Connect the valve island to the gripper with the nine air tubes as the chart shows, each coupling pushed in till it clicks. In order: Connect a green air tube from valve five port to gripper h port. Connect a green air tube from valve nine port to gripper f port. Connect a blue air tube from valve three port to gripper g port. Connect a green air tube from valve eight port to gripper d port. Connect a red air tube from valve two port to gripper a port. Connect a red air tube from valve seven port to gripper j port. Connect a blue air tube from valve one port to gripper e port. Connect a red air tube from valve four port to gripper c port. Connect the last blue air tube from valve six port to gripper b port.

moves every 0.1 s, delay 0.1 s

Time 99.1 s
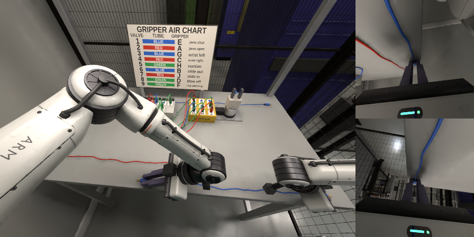C547 R622624276578562494508500600012e629542262 L468624288421561506492500400013e463537297

R497492504502502502500 L499488505501499497500
R494485507505504504500 L498481508502498494500
R490480511507507506500 L498476510502497492500
R487480515509509507500 L497476514503496489500
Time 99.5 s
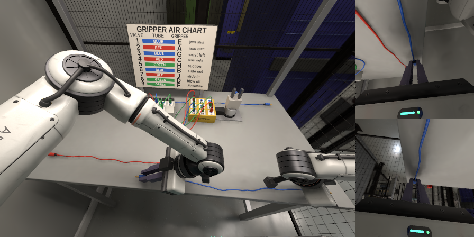C547 R620619279575566494513495599012e630540259 L468618290425566506494503400013e459532298

R484481518511510508500 L497479517503496488500
R481481520511510509500 L496481520503495487500
R480481523511510509500 L496482522504495487500
R478481526511510509500 L496482525504496487500
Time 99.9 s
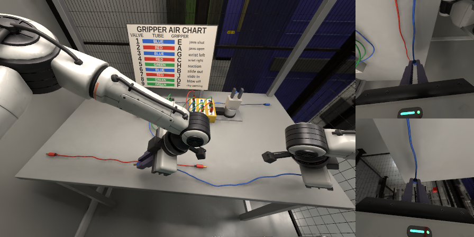C547 R612610287564576495529482594012e631536257 L466608298439579505502508400013e443521299

R476481528511510510500 L495482527504496488500e464483493
R473481530511510510500 L495483529504495488500e465487492
R472481531512510509500e491486516 L495484531504495487500e465491491
R471482533512510509500 L494485532504496487500e466494490
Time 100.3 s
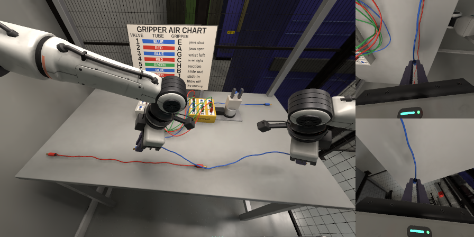C547 R601602300552585499547472584012e629532261 L464600310456589506511513401013e426514296

R469482534511510510500 L494486533504496487500e468498490
R468483535511510510500 L494487535504496487500e471500490
R468484537512510509500 L494488536504496487500e474501490
R467485537512510509500 L494489536504496487500e476504491
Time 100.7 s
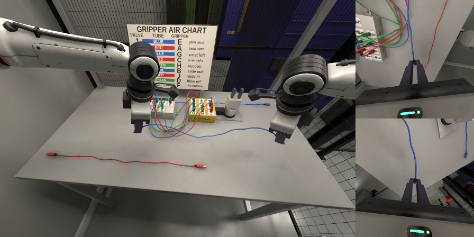C547 R587594315540591507563467570012e624527269 L461594326474596509520515403013e412513292

R467485537511510510500 L494490536505495487500e479505492
R467487537511510510500 L493491537505495487500
R467488538512510510500 L494492537504496487500
R466490538512509510500 L494494536504496487500
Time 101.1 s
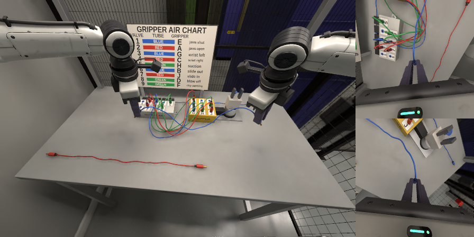C547 R572587332528594517578467553012e617523278 L458590342493599514530515406013e403515289

R467492537512510510500 L493496535504495487500
R468494535512510509500e484497514 L494497534504495487500
R469495534512510509500e484498513 L494498534505496486500
R470497534512510510500e485500512 L495500533505496487500
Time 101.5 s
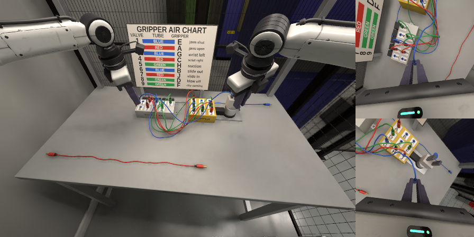C547 R557584348519593530590471534012e609522285 L456588357512597519540513409013e399520288

R471500532512509510500e485503512 L494502531504495487500
R473503530512509510500 L495504529504495487500
R475505529512510510500 L495505528505495487500
R477508527512510509500 L496507526505495487500e496515500
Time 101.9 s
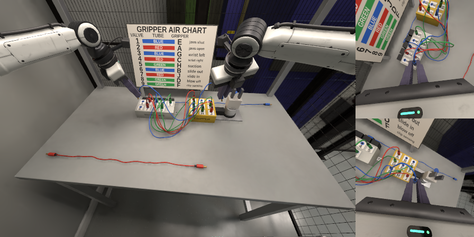C547 R545584362510589544597481515012e602524291 L453589371530592526548509413013e397527288

R479512524512510509500 L496510524504496486500e497516500
R481517521511510509500 L496513521504496487500
R483522519510509509500 L497516519504496489500
R485528516508506507500 L497521516503496492500
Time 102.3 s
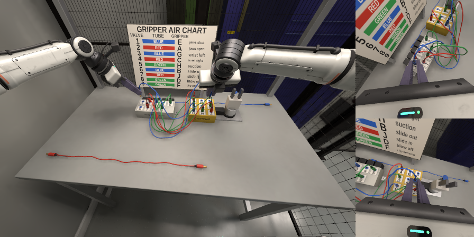C547 R536590372507582557600494497012e596529295 L452594381545583534555504417013e396535288

R488533513505503504500 L498524513502498494500
R493529509503501502500 L499520509501499497500
R497520504 L499514504
R499510500500500500500 L500507501
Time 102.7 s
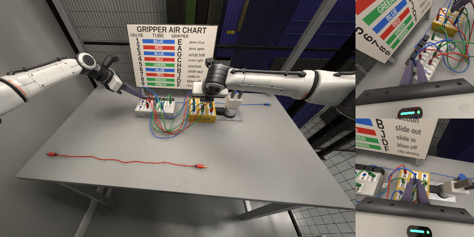C547 R531603377505578562600499492012e592538298 L451603386550578537558502418013e397544288

hold
hold
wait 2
R501503501 L500502500
R502505502 L499505500
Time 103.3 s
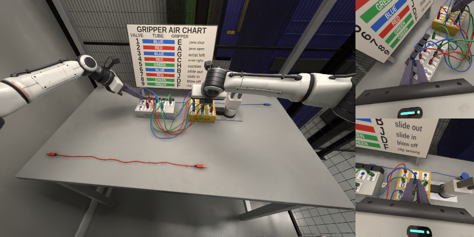C547 R531604377505578562600499492012e591539298 L451604386550578537558502418013e398545289

R501508502e500499500 L499507500
R500509501e498500501 L500509500
R500512499 L500512500
R500517499 L499516499e502505501
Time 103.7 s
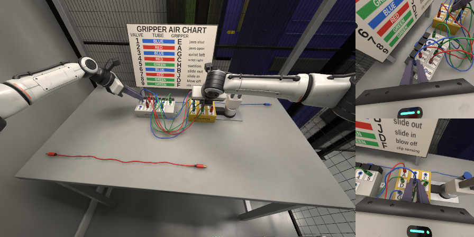C547 R531606378506578563600499492012e591538298 L451606386550578537558502418013e398546289

R501521499 L498520499e502504500
R500523498 L498521499
R500523498 L498521499
hold
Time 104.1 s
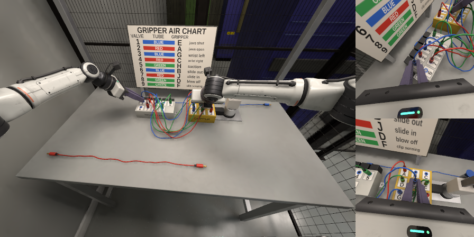C547 R531609379505576565600500492012e591541300 L451609388551576539558503418013e398548290

R501514499 L499511499
R501508499 L499505500
R501505499 L499502500
R501503499 L499499500
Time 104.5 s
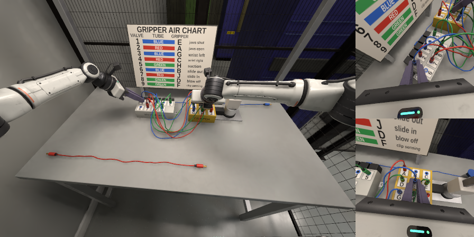C547 R531610378505577564600500492012e591541299 L451610387551577538558502418013e398547289

R501502499
hold
hold
R501502499499500500510 L499498499500500500510
R501502499499500500507 L499498499500500500507
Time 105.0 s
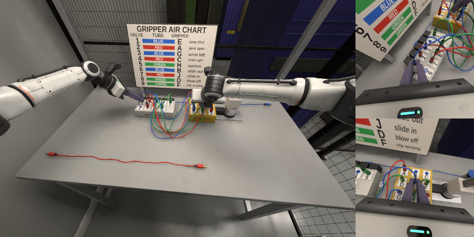C547 R531610378505578563600500492012e591541298 L451610386550578537558502418013e399547289

hold
hold
hold
R500501500
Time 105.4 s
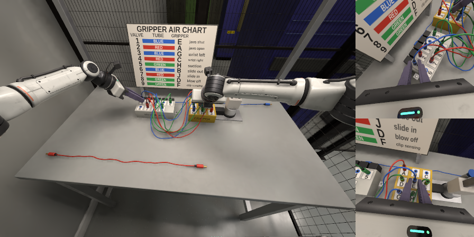C547 R532610378505578562600500492019e591541298 L451609386550578537558502418020e398547289

R500497499 L498498499
R499490495 L494492496500500501500
R499479491498499498500 L488482491499501503500
R499468485496496496500 L482474485498502505500
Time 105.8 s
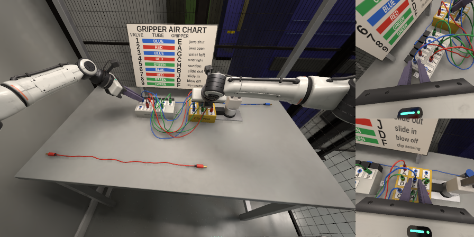C547 R531607376505579562600499493019e591540298 L449606385549579537557502418020e397545288

R498464481493493494500 L477471482498503508500
R497466479490491492500 L475475480497504511500
R497470478489490490500e492474501 L475479479496505513500
R496474478488490490500 L474483479495505514500
